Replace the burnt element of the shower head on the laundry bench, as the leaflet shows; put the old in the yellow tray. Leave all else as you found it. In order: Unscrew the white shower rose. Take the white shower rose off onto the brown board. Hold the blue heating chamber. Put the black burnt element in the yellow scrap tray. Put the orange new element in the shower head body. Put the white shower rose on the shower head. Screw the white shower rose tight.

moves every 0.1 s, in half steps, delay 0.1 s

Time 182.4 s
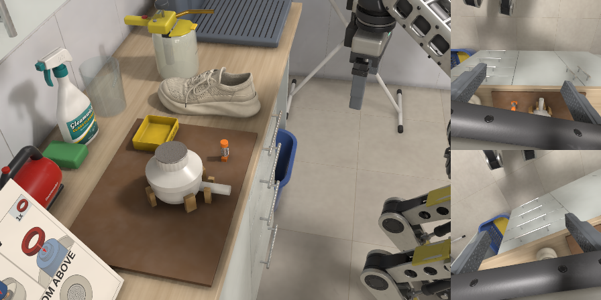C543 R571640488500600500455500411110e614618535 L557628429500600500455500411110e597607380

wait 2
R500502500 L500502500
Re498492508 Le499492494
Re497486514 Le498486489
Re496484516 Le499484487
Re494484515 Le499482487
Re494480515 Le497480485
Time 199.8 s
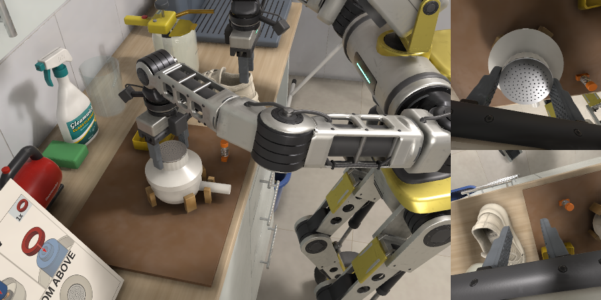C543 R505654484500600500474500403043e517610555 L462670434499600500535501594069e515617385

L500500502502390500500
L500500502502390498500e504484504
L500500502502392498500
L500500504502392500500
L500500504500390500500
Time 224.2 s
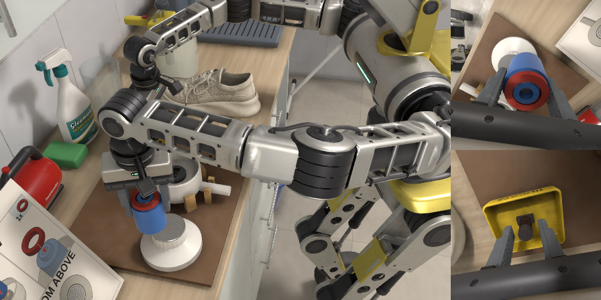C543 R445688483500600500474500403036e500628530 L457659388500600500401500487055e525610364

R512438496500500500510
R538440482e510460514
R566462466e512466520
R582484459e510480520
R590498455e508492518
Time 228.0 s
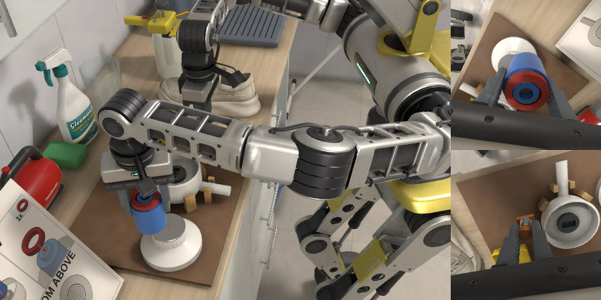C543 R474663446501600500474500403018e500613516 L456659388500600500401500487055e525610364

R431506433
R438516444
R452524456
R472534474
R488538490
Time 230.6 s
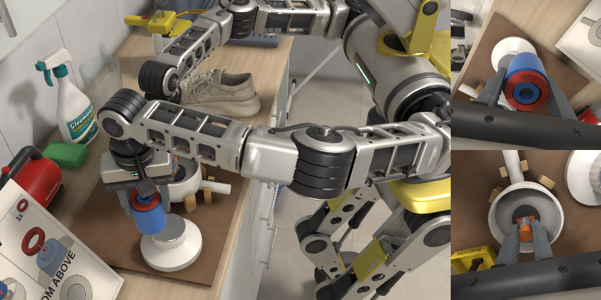C543 R462674435500600500473500404019e499621497 L456659388500600500401500487055e525610364

R500496500500500500500
hold
R500498500500500500490
R500504500
R500510500
R500510500
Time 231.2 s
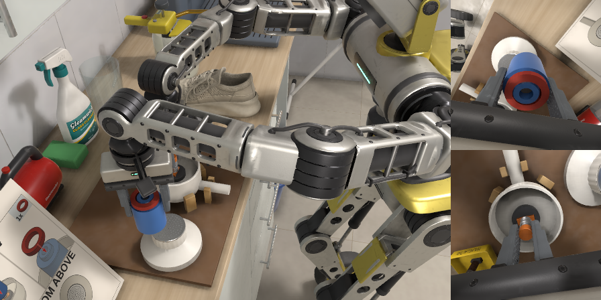C543 R462675435500600500473500404018e499622497 L456659388500600500401500487055e525610364

R502510500500500500518
R502512500
hold
hold
R500494500
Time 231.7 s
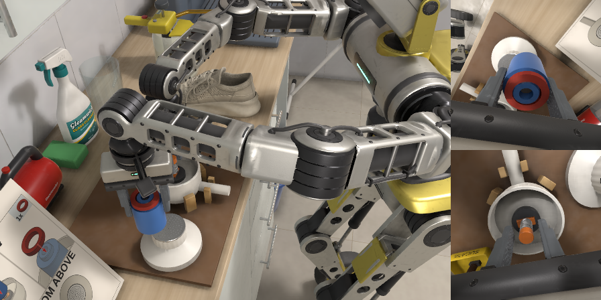C543 R462677435500600500473500404036e499622497 L457659388500600500401500487055e525610364

R500464500
R504432504e508458500
R520422528
R540434554 L502500506
R555456574 L504498538
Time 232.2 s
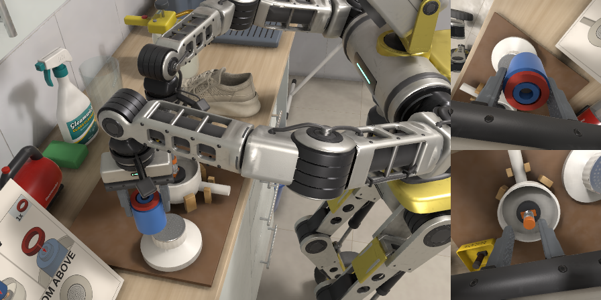C543 R466662441500600500473499404036e500613504 L457659388500600500401500487055e525610364

R565478587 L507496574e490484528
R567486590 L511496598
R567488589 L511498608
R565490584 L511498612
R565490586 L509496612
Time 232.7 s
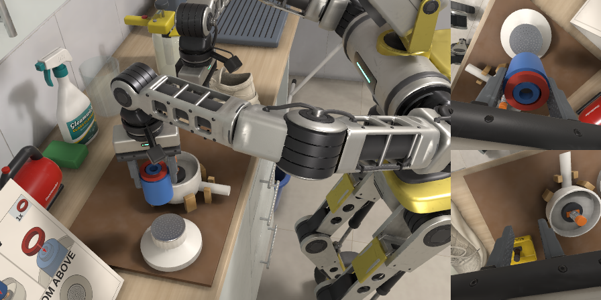C543 R482657462499600499473499404036e505610533 L459658410500600500401500487055e521607375

R567488589 L509498610
R565488586 L509506602
R555490574 L507530568
R544492556e540500554 L504554532
R526496530 L500562508
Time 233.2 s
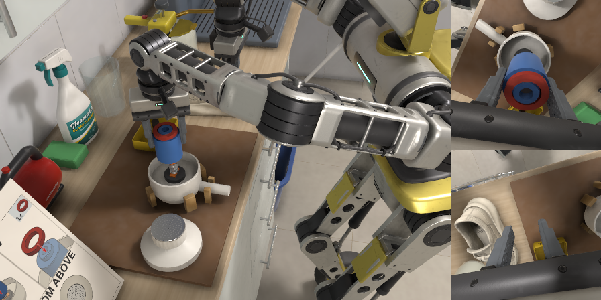C543 R499654483499600499473499404036e516611554 L461662435500600500401500487055e517609388

R510500510 L500554502
L500532500
L500512500
hold
hold
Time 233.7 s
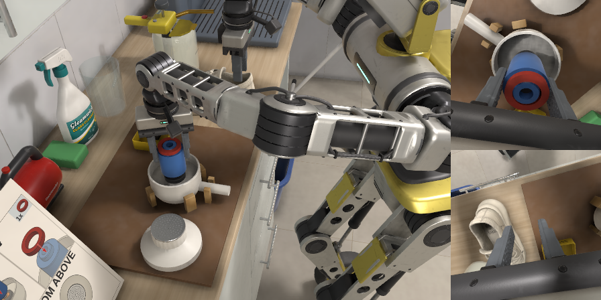C543 R501654486500600500473500404036e517611555 L461672435500600500401500487055e516613388

L500504498
L500510498
L500514498
L500516500
L500518500
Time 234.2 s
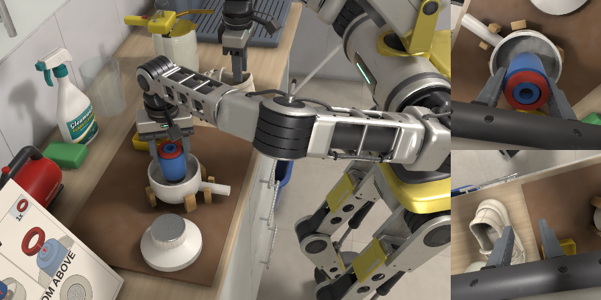C543 R501654486500600500473500404036e517611555 L461674435500600500401500487055e515614387

L500520500
L500514500
hold
hold
L500502500500500500523
hold
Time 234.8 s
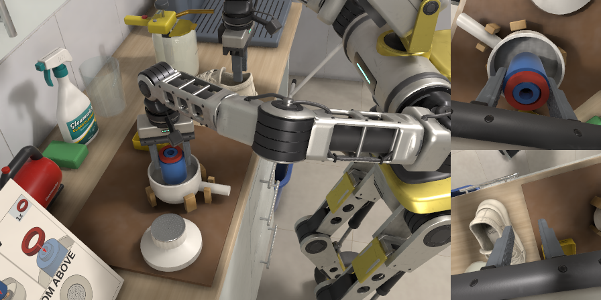C543 R501654486500600500473500404036e517611555 L461677435500600500401500487057e515615387

hold
hold
L500482500
L500450500
L500428486500500500517
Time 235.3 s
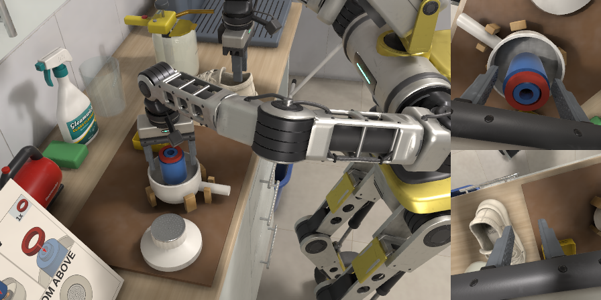C543 R501654486500600500473500404036e517611555 L461672435500600500401500487078e515613387

L500428464
L500452436
L503484412
L501504400
L501510398
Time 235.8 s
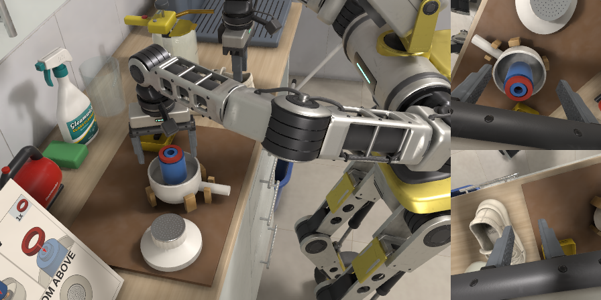C543 R501654486500600500473500404036e517611555 L462662419500600500401500487095e520609375

L501518402
L501534408e524510446
L501546430
L500552464
L500544488
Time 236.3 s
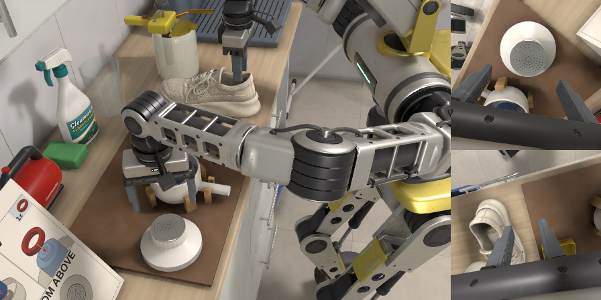C543 R501654486500600500473500404036e517611555 L462671397500600501401500487095e525613362

L500522496
hold
hold
hold
L500522504500500500489
